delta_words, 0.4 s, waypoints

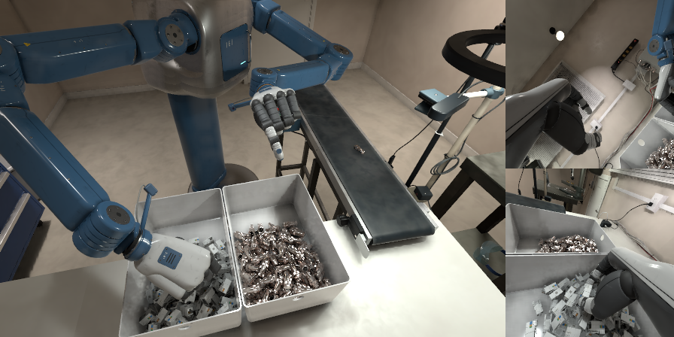R -138 649 291, 11 96 24, 91 -1 -40, 17, tips 22 39 177, 22 91 178, 9 64 89, -14 61 79, -31 60 72. L 54 404 472, 27 52 -81, 14 81 57, 30, tips 21 -31 176, 22 -103 178, 9 -62 105, -14 -57 94, -30 -55 84. Camera 745, -1 70 71, 100 2 0

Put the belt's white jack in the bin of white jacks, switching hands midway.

R up 40 open 4t500495500i500505500m500500501r500500501l501499501 L right 0 open 1t500500500i499501500m500500500r500500500l500500500
